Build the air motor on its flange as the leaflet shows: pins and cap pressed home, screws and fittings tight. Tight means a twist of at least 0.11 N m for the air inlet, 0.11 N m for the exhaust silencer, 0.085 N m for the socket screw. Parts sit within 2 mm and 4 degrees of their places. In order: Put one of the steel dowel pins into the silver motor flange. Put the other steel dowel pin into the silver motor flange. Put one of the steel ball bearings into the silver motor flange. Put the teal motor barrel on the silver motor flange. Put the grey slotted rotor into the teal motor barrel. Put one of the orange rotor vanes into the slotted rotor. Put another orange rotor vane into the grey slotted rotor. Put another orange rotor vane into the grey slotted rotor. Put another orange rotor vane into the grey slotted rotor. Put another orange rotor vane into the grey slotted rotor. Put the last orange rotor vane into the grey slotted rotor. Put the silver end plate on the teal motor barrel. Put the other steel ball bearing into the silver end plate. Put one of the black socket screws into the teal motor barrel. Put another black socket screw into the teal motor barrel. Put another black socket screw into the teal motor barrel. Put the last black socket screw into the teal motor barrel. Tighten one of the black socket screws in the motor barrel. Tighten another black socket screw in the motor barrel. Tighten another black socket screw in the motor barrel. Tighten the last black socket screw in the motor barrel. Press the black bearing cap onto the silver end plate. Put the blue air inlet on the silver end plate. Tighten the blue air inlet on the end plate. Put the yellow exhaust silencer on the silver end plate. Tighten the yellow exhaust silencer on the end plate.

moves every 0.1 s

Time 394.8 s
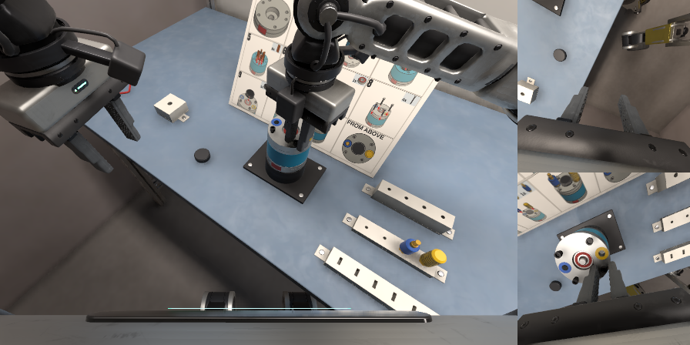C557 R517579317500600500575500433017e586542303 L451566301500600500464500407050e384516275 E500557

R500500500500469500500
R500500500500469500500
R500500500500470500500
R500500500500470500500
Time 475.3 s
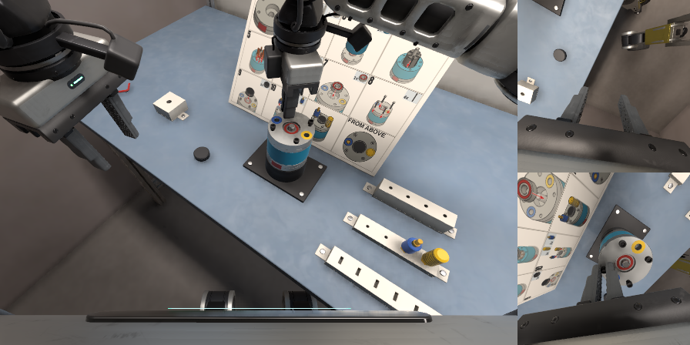C558 R512575330500600501515501401011e577533302 L448563298500600500464500407050e381514272 E500557

hold
hold
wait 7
R500500500500493500500
R500500500500481500500
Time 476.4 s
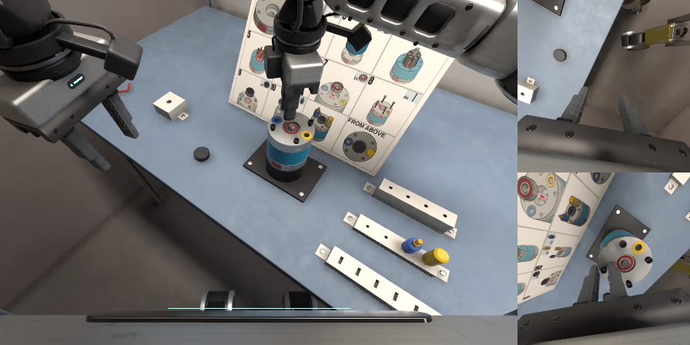C558 R512575330500600501519501402016e577533302 L448563298500600500464500407050e381514272 E500557

R500500500500472500500
R500500500500470500500
R500500500500470500500
R500500500500469500500
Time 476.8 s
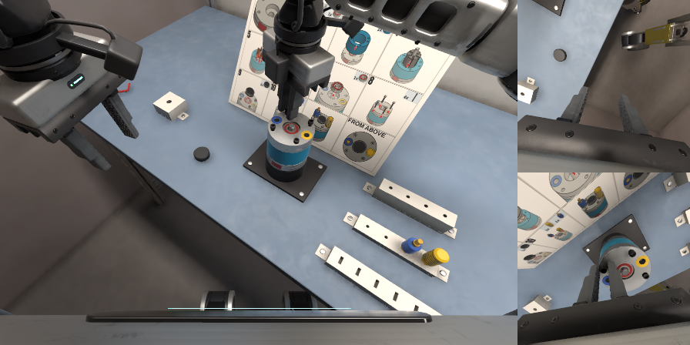C558 R512575330500600501559501419016e577533302 L448563298500600500464500407050e381514272 E500557

R500500500500469500500
R500500500500470500500
R500500500500470500500
R499500500500470500500
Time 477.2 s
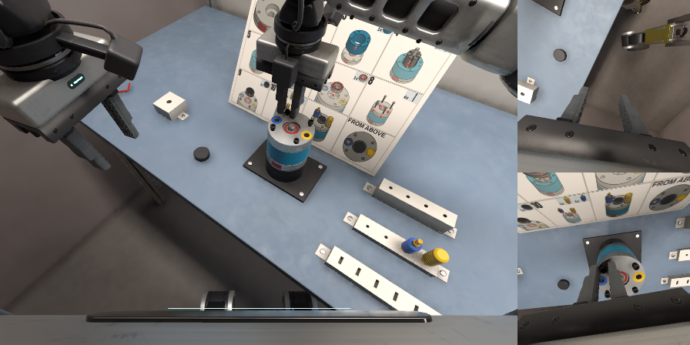C558 R512575330499600501589501455016e578532302 L448563298500600500464500407050e381514272 E500557

R499500500500470500500
R500500500500469500500
R500500500500469500500
R500500500500470500500
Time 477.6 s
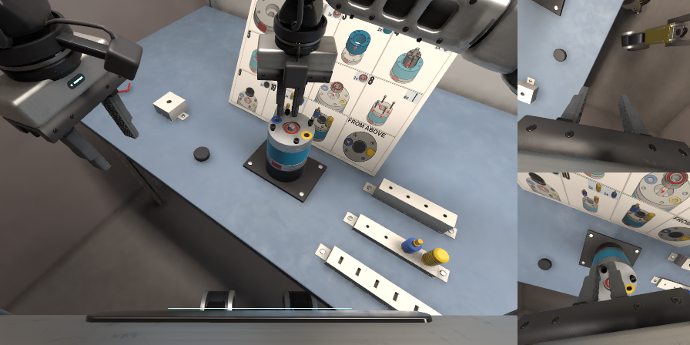C558 R511575330499600500600501500016e578532302 L448563298500600500464500407050e381514272 E500557

R500500500500470500500
R500500500500470500500
R500500500500469500500
R500500500500469500500
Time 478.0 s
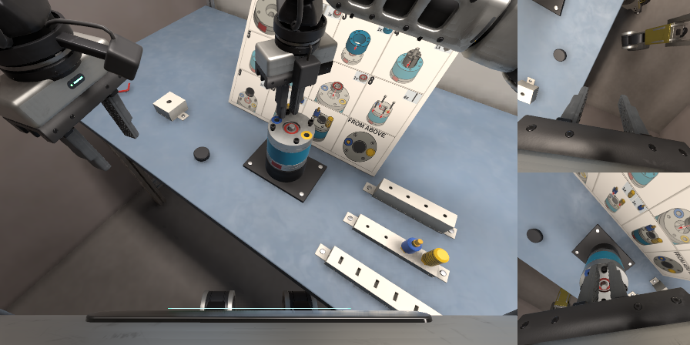C558 R511575330499600500589501545016e577531302 L448563298500600500464500407050e381514272 E500557

R500500500500470500500
R500500500500470501500
R500500500500470501500
R500500500500470500500
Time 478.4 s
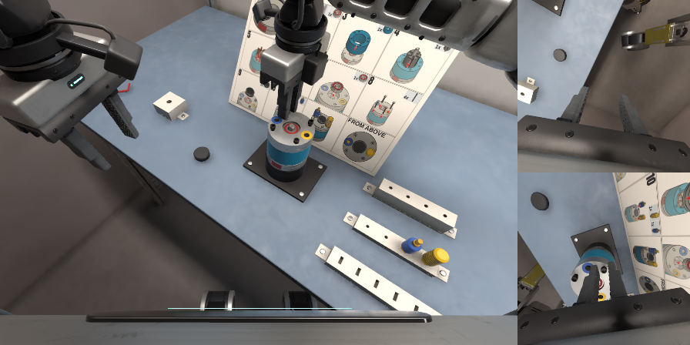C558 R511575330499600499560501580016e578531302 L448563298500600500464500407050e381514272 E500557

R500500500500469500500
R500500500500469500500
R501500500500470500500
R500500500500470500500
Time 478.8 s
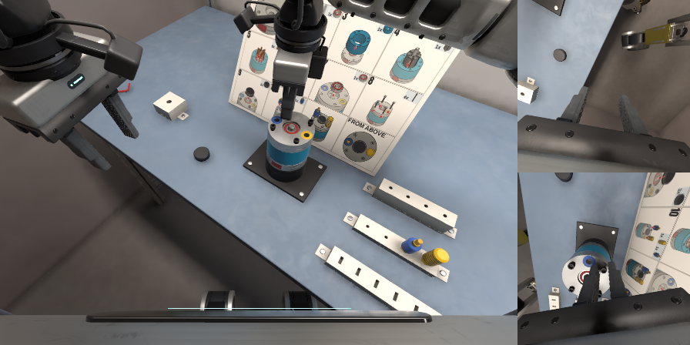C558 R511575330499600499518501598016e578530302 L448563298500600500464500407050e381514272 E500557

R500500500500469500500
R500500500500476500500
R500500500500489500500
hold
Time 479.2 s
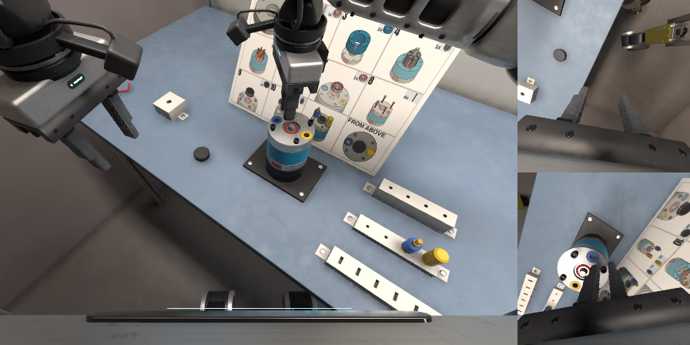C558 R511575330500600499484501599016e578530302 L448563298500600500464500407050e381514272 E500557

hold
hold
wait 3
R500500500500500500496
hold
